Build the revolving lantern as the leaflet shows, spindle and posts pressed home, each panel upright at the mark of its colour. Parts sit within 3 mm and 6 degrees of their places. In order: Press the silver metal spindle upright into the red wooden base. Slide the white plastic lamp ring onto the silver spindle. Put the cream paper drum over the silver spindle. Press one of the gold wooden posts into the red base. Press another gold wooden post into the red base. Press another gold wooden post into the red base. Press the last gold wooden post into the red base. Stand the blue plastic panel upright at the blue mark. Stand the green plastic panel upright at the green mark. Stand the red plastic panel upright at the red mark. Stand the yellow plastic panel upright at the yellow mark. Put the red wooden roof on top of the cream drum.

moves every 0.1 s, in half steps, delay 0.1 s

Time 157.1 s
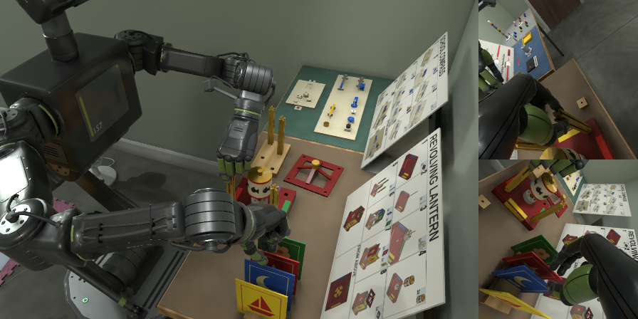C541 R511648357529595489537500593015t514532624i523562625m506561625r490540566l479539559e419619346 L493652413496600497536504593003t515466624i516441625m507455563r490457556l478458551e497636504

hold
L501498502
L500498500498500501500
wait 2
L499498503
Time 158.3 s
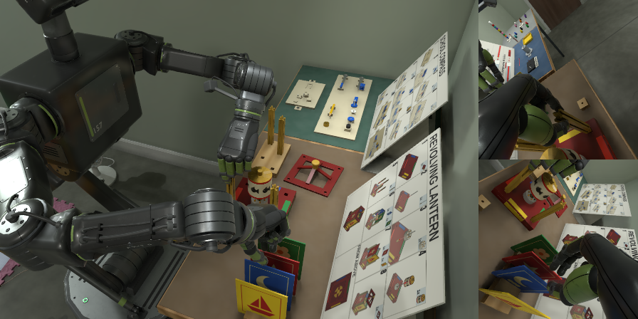C541 R511648357529595489537500593015t514532624i523562625m506561625r490540566l479539559e419619346 L493653413496600496536505593003t515466624i516441625m507455563r490457556l478458551e497636504

hold
hold
L498500501
L498502501
L499504503
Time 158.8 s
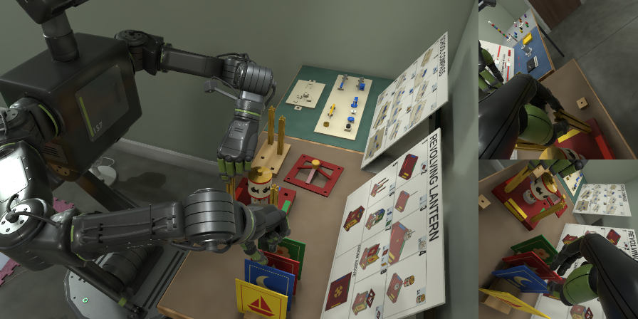C541 R511648357529595489537500593015t514532624i523562625m506561625r490540566l479539559e419619346 L493653413496600496536505593003t515466624i517441625m507455563r490457556l478458551e497636504

L499502503
L499502503
hold
L497500503
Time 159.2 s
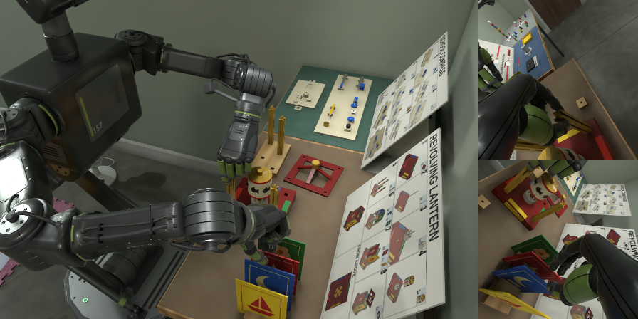C541 R511648357529595489537500593015t514532624i523562625m506561625r490540566l479539559e419619346 L493654413496600496536505593003t515466624i517441625m507455563r490457556l478458551e497637504

hold
hold
Lt502491497
hold
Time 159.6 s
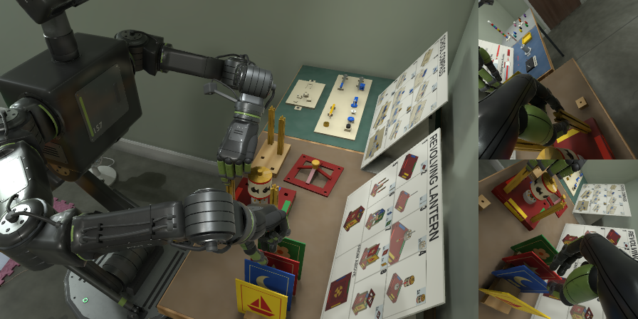C541 R511648357529595489537500593015t514532624i523562625m506561625r490540566l479539559e419619346 L493654413496600496536505593003t515466624i517441625m507455563r490457556l478458551e497637504

L499498503500496500500
L499500503
L499502503500494500500
L499502503500494500500
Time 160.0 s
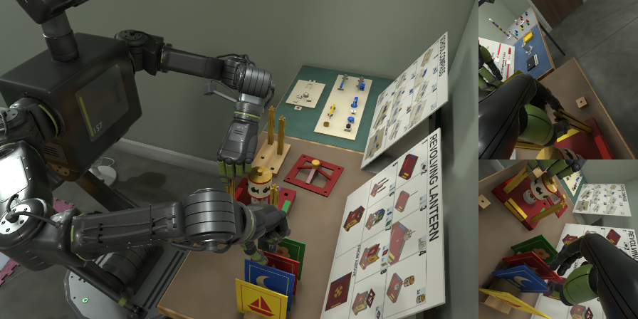C541 R511648357529595489537500593015t514532624i523562625m506561625r490540566l479539559e419619346 L493655413496600496534505594003t516466624i517441625m507455563r490457556l478458551e497637505

L501502502499494498500
hold
L499500503500498500500
hold
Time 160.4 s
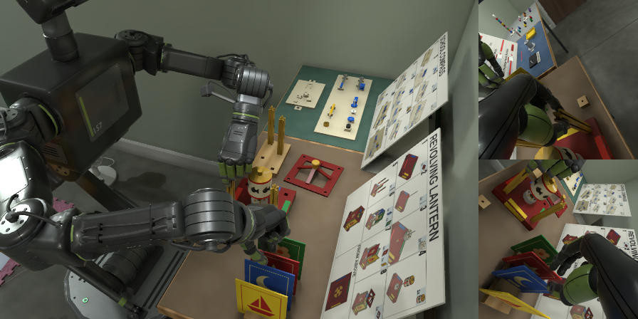C541 R511648357529595489537500593015t514532624i523562625m506561625r490540566l479539559e419619346 L493655413497600496530505595003t516466624i517441625m507455563r490457556l478458551e497637505

hold
L499502503t502490497i501511496
L500504504t502485495i502516494
L500506504t502484494i502516493
L499504503t502482494i503518493
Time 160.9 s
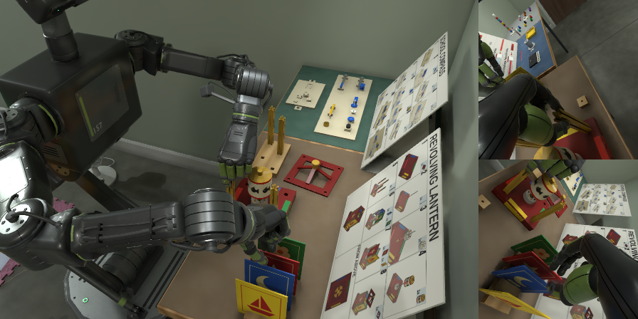C541 R511648357529595489537500593015t514532624i523562625m506561625r490540566l479539559e419619346 L493656413496600496530505595003t516466624i516441625m507455563r490457556l478458551e497638506

L498504501
L498506501
L499508503
hold
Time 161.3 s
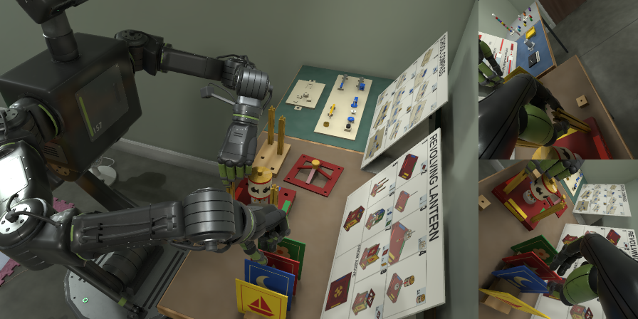C541 R511648357529595489537500593015t514532624i523562625m506561625r490540566l479539559e419619346 L493656413496600496530505595002t516466624i516442625m507455563r490457556l478458551e497638506

hold
hold
hold
L500502504500502500500
L500500504
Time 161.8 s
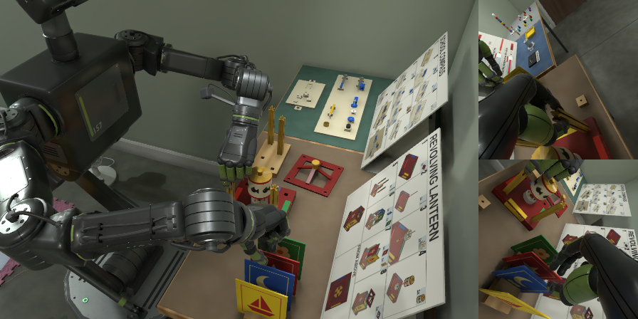C541 R511648357529595489537500593015t514532624i523562625m506561625r490540566l479539559e419619346 L493657413496600496530505595002t516466624i516442625m507455563r490457556l478458551e497639506

L499498503500504500500
L499496503e502490499
L499494503500504500500e501492497
L499492503e500496496
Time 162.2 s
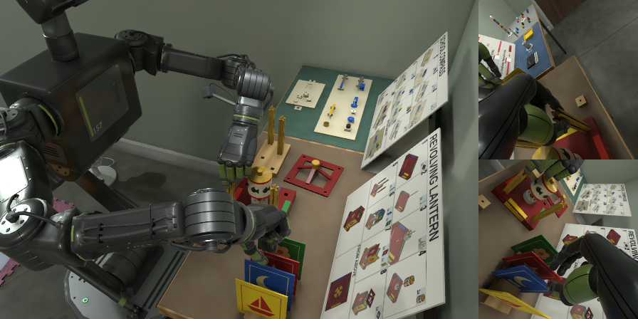C541 R511648357529595489537500593015t514532624i523562625m506561625r490540566l479539559e419619346 L493656413496600496532505595002t516465624i516441625m507455563r490457556l478458551e497638506

L497492503e500498496
Le501494497
L499492503
hold
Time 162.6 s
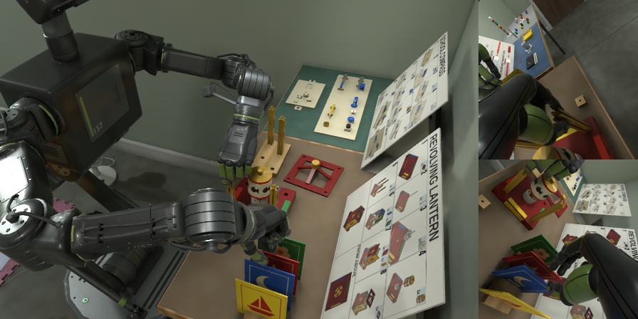C541 R511648357529595489537500593015t514532624i523562625m506561625r490540566l479539559e419619346 L493656413496600496533505594002t516466624i516442625m507455563r490457556l478458551e497637506

L499494503500502500500
hold
hold
L496498501
L498500501t500486495i502513495
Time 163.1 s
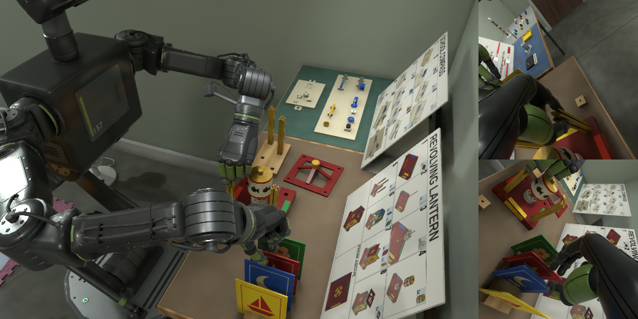C541 R511648357529595489537500593015t514532624i523562625m506561625r490540566l479539559e419619346 L493656413496600496534505594002t516466624i516442625m507455563r490457556l478458551e497637506

L499500503t500495499i501505499
Lt500501500i500499500
Lt500503500i500497500
Lt500505500i500495500
